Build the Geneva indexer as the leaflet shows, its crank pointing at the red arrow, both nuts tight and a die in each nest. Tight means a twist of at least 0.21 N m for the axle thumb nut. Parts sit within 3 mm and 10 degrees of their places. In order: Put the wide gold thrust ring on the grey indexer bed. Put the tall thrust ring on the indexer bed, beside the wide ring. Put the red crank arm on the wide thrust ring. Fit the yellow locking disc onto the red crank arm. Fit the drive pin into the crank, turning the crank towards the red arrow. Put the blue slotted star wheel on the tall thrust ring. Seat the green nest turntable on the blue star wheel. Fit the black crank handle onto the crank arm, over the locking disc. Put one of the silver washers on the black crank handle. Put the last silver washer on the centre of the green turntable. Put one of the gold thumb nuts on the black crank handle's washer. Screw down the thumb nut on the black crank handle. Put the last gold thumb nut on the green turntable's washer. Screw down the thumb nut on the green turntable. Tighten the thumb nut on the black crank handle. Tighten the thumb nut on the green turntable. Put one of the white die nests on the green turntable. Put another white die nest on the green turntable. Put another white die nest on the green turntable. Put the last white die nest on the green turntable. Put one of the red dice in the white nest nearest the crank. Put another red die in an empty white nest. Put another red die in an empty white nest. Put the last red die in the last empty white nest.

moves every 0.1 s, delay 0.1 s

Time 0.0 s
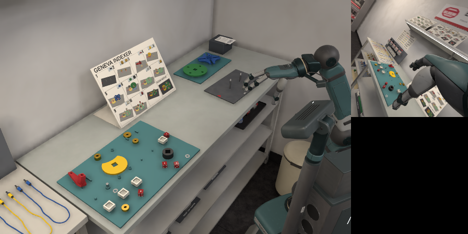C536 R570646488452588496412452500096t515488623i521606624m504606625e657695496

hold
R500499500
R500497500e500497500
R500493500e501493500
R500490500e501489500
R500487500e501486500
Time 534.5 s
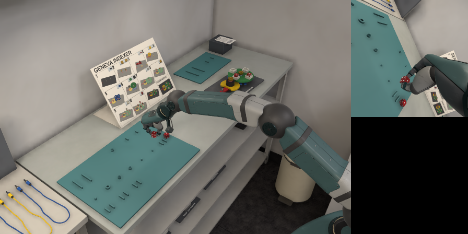C536 R478704516509597525406500535007t516531624i516560626m507545563e568635438

B562497444
R501500501 B565496440
B569496437
B571496435
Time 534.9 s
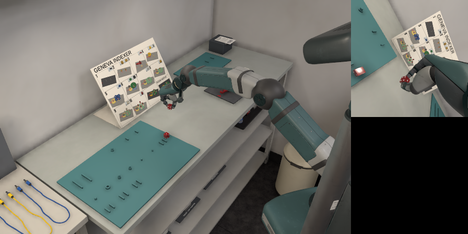C536 R496704566513597523414500551006t516531624i516560626m507545563e571635472

B573495435
B574495432
B575495433
B574495434
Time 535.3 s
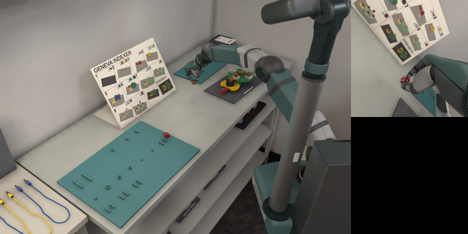C536 R526704619517597519426500567006t516531624i516560626m507545563e581635511

B573495434
B571495437
B568496439
B565496442
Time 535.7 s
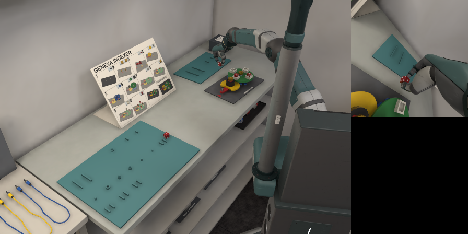C536 R561705659520597516438500579006t516531624i516560626m507545563e599635548

B561496445
B557497449
B551497455
R499499499 B546498459
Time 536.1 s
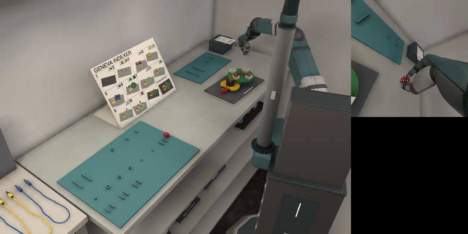C536 R604705695523597512454500589006t516531624i516560626m507545563e620635576

B540498464
B534498470
R500499499 B527499476
B520499485
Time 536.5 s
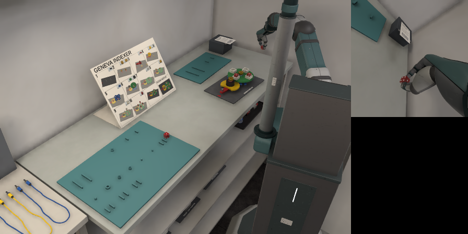C536 R633705712524597509464500593006t516531624i516560626m507545563e636635593

R498499499 B512499490
hold
hold
hold
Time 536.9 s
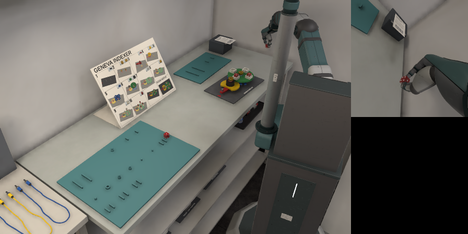C536 R638705715524597509465500594006t516531624i516560626m507545563e641635598

hold
hold
hold
hold
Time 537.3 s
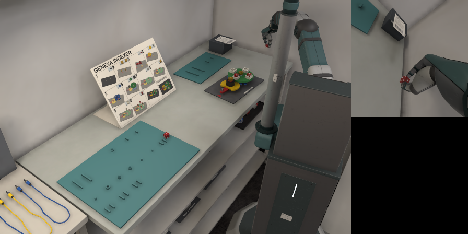C536 R639705715524597509465500594006t516531624i516560626m507545563e641635598

hold
hold
hold
R491500491500498500500 B500500500
R480500481500497500500
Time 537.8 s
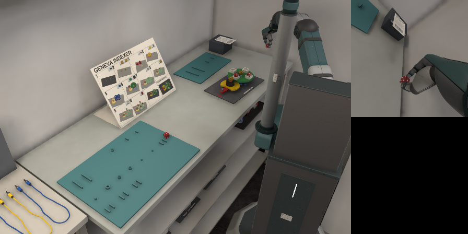C536 R639704715524597509466500594006t516531624i516560626m507545563e642635598

R469500471500495500500
R462501465500493500500
R458501461500492500500
R457501461500492500500
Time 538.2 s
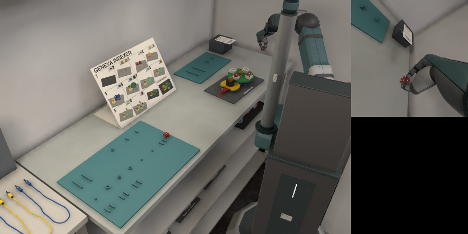C536 R627705704524596511459499591006t516531624i516560626m507545563e637625590

R457501461499492500500
R456501461499492500500
R456501461500492500500
R457501461500491500500
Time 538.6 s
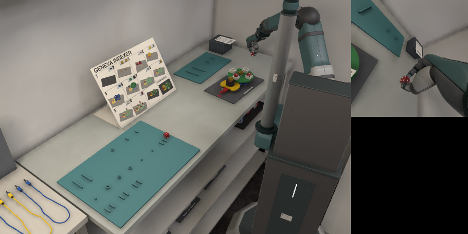C536 R609705688522596514448499586006t516531624i516560626m507545563e632615580

R456501460499491500500
R456501461499491500500
R456502461500490500500
R459503463500490500500
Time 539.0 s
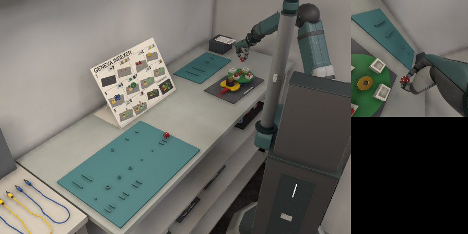C536 R594706674521596517439499579006t516531624i516560626m507545563e627609571

R472509475499494500500
R486513488499497500500
R494513496
R497507499
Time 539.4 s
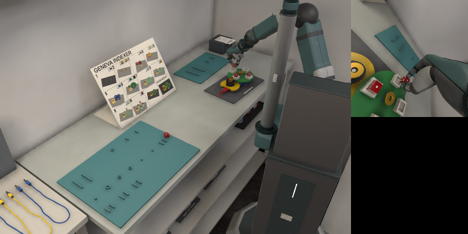C536 R580709662519596519430500571006t516531624i516560626m507545563e624608567

R499503499
hold
R500500500
hold
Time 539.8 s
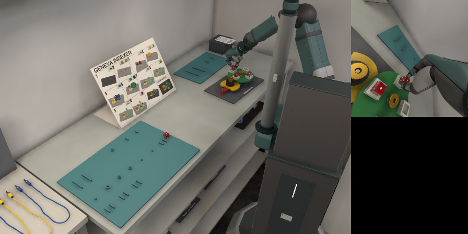C536 R579711661519596519430500571006t516531624i516560626m507545563e623609568

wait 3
Rt500511497
R500500500
hold
hold
R500501500501498499500
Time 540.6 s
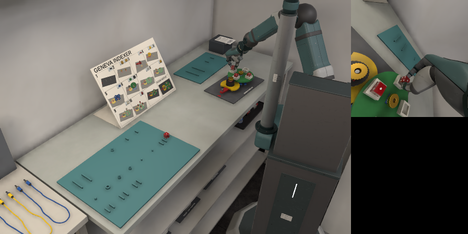C536 R579711661519596519430500571006t516531624i516560626m507545563e623609568

R500503500502496498500
R500505499
R500505499
hold
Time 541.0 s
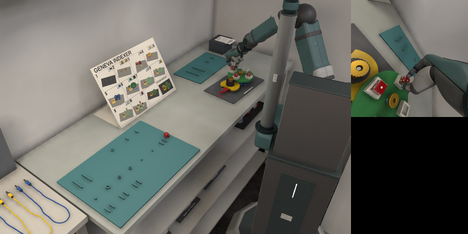C536 R579712661520596521428500569006t515531624i516560626m507545563e623609568

R500502500
hold
hold
hold
R501499500
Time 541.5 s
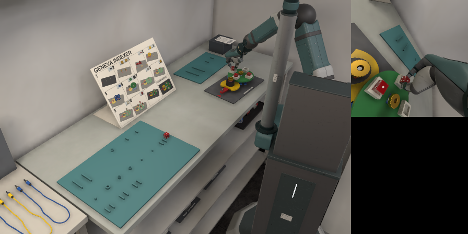C536 R579713661520596522427499569006t515531624i516560626m507545563e622609569

R501496500
hold
hold
hold
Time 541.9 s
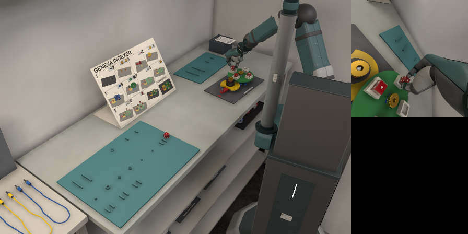C536 R579712661520596521428500569006t515531624i516560626m507545563e623609568

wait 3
R500501499501501501500
R500503499
R501504499
R500503500
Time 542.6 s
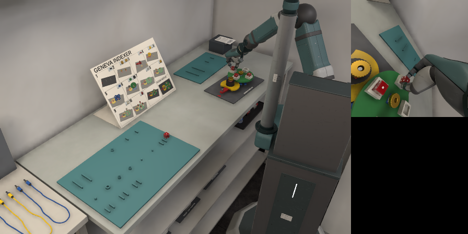C536 R579713661519596522428498569006t515531624i516560626m507545563e623609568

hold
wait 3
R501501501
R502503501t501508498i501492498
Rt500503499i500497499
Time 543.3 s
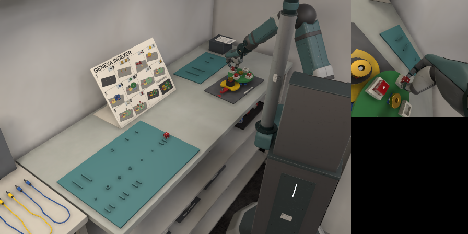C536 R579713661519596522428498569006t515531624i516560626m507545563e623609569

Rt500499500i500501500
Rt500497500i500503500
Rt500495500i500505500
Rt500493500i500508500m500499505
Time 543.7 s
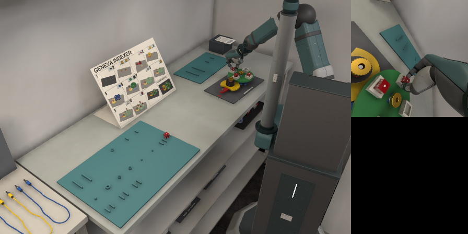C536 R580714661519596522428498569009t515529624i516562626m507545563e623609569

Rt500495500i499508499m500499504
R500500501t500499500i499504499m500499509
Ri499500500
R500500500i500499500m499500506
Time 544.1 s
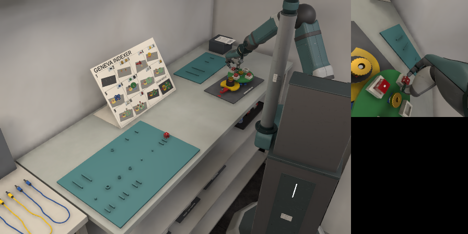C536 R580714661519596522428498569018t515524624i515569625m507544567e623609569

Rt500501500
hold
Ri500499500
R500499500
R500494500
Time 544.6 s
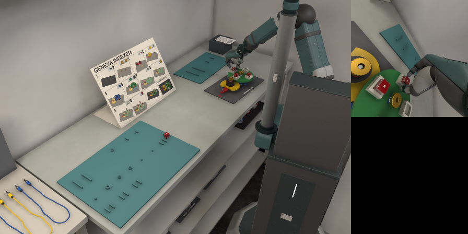C536 R580714661519596522428499569016t515525624i515569625m506543574e623609569

R501488500
R503481503500501500500
R506477506
R508482508500502500500
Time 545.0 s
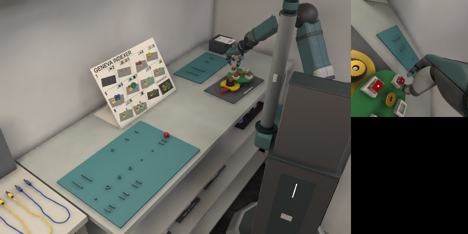C536 R580708662519596522429498570016t515525624i515569625m506543574e624608567

R509490509500503500500
R508496508
R506499505
R503499503
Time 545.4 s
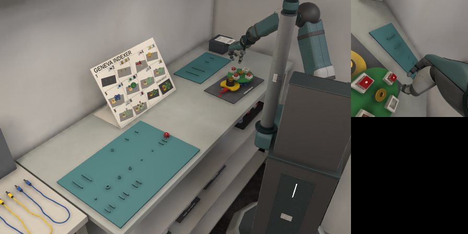C536 R584704665520596521431499572016t515525624i515569625m506543574e625607567

hold
R500500500
hold
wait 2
B498500500
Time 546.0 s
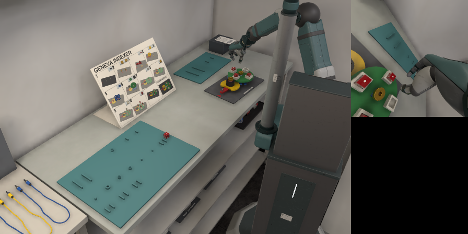C536 R584704666520596521431498572016t515525624i515569625m506543574e625607567

B494500500
B487500500
B480500500
B473500499
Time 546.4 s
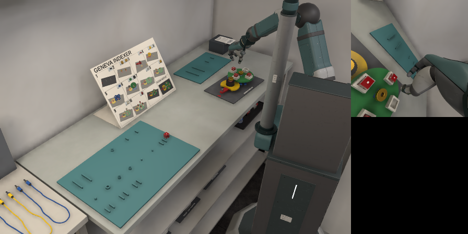C536 R583704664520596521431499572016t515525624i515569625m506543574e624607565

B467500499
B461500499
B455500499
B449500500
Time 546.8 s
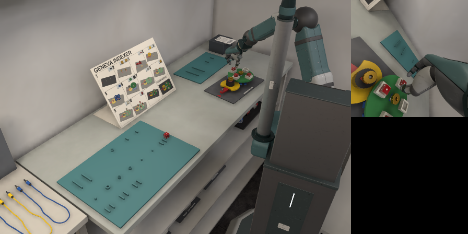C536 R576704652520596521431499572016t515525624i515569625m506543574e618607553

B444500500
B440500500
B436500500
B432500501
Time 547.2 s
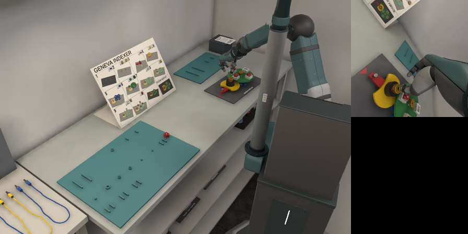C536 R565704631520596521431498572016t515525624i515569625m506543574e607607532

B429500501
B428500501
B427500500
B425500500
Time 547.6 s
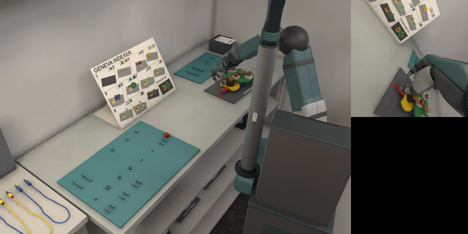C536 R552704604520596522430498572016t515525624i515569625m506543574e594607506

B425500500
B426500501
B427500501
B429500501
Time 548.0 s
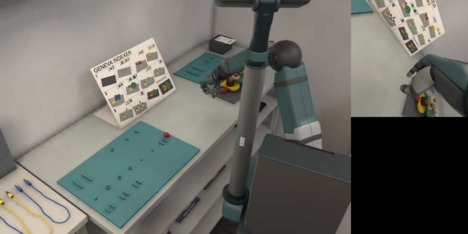C536 R537704576520596522430498572016t515525624i515569625m506543574e579607478

B431500500
B435500500
B439500501
B443500501
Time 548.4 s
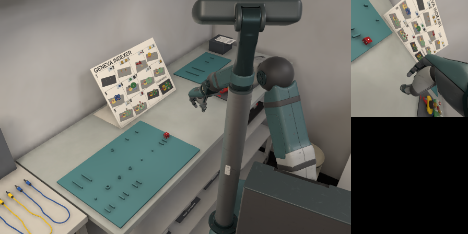C536 R523704550520596522430498572016t515525624i515569625m506543574e566607452

B447500500
B453500500
B459500500
B465500500
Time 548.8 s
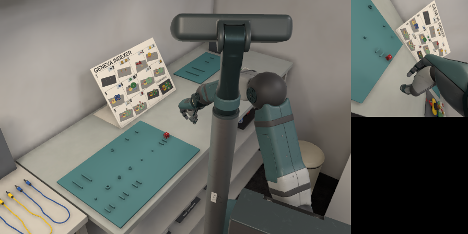C536 R513704530520596522430498572016t515525624i515569625m506543574e555607431

B471500500
B477500501
B484500501
B491500500
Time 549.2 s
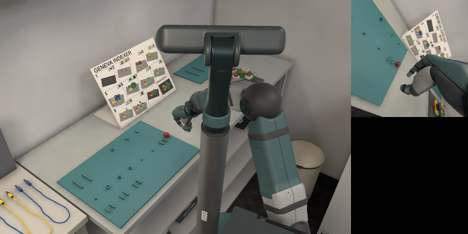C536 R507704519520596522430498572016t515525624i515569625m506543574e549607420

hold
hold
hold
hold
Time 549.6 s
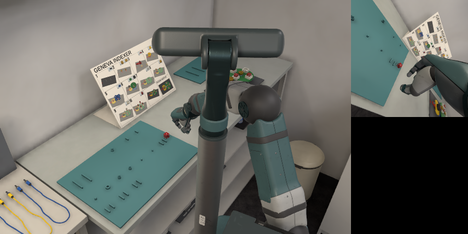C536 R506704516520596522430498572016t515525624i515569625m506543574e548607418

R493505506t500499500i500501500
R486511514499500501500
R478518523498501501500
R472521527497501502500t500499500
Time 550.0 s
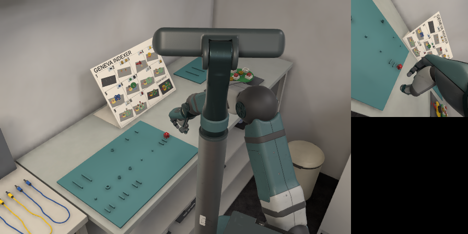C536 R503706519519596521430499571017t515525624i515570625m506543574e546610421

R470522529498501502500
R471522528498501502500
R478520520
R487516511500500501500
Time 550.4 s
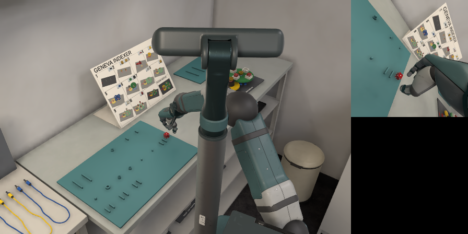C536 R491716531518597516431500573018t515524624i515570625m506543574e539623433

R494510504
R498505501
R500503500
hold
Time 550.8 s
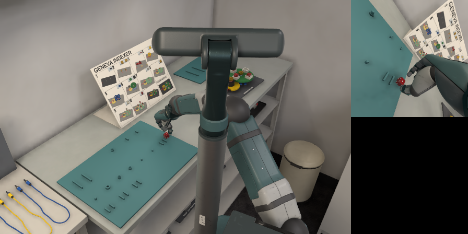C536 R488721534517597516431500573018t515524624i515570625m506543574e536628437

hold
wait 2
R500504501499502501500
R501509503498504502500
R501511503
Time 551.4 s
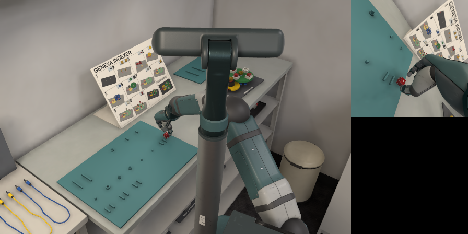C536 R488721534516597516432500573018t515524624i515570625m506543574e536628437

R500510501
R500507500
R500504500
hold
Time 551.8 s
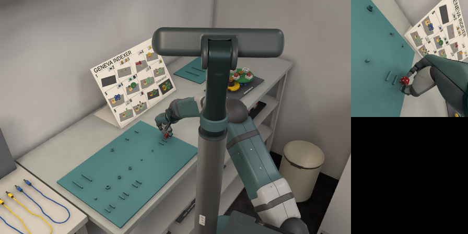C536 R488726535516598514434500575018t515524624i515570625m506543574e536631439

hold
Rt500506500i500495500
Rt500512500i500489500
Ri501489500
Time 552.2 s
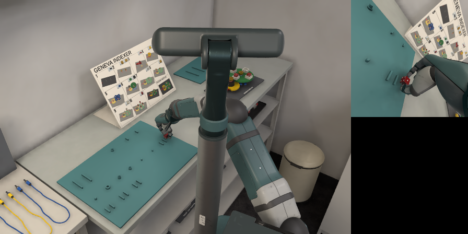C536 R488726535516598514434500575014t515527624i515568625m506543574e536631439

Rt500503499i500497499
Rt501505498i501495498m500500498
Rt501509497i501491497m500500497
hold
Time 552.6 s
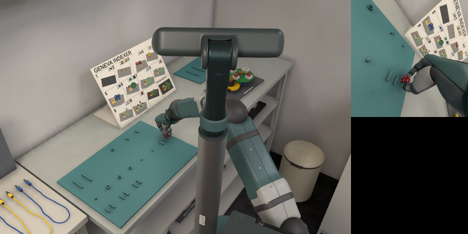C536 R488726535516598514434500575006t515532624i516562625m506543573e536631439

Rt501509498m500500497
Rt501510497i501491497m500500497
Rm500500497
Rm500500497
hold
